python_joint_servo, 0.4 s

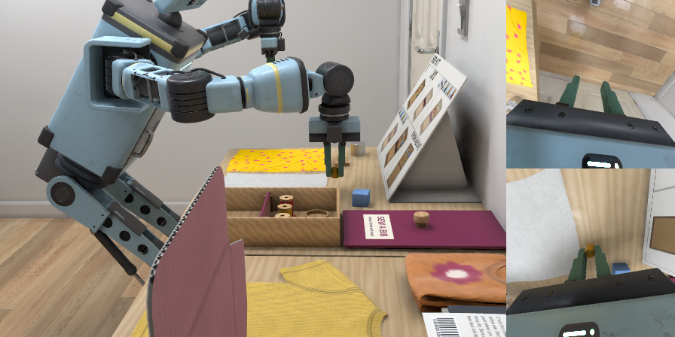R joints 118 55 -81 74 -94 93 -69, 597 -434 50, 0 0 -100, 100 -3 0, 16. L joints 137 40 -80 119 108 -100 82, 420 148 182, 0 0 -100, 0 100 0, 40. Torso joints 305. Base. Camera 561 -1753 467, -11 95 -29, 99 10 -5
right.servo_j([2.062, 0.952, -1.415, 1.290, -1.646, 1.631, -1.207])
right.gripper.move(0.016)
left.servo_j([2.385, 0.691, -1.404, 2.075, 1.877, -1.754, 1.426])
left.gripper.move(0.040)
torso.move(0.305)
base.move(0.000, 0.000, 0.000)

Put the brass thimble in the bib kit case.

right.servo_j([2.167, 1.015, -1.441, 1.219, -1.614, 1.704, -1.337])
right.gripper.move(0.000)
left.servo_j([2.387, 0.690, -1.403, 2.073, 1.878, -1.755, 1.425])
torso.move(0.304)
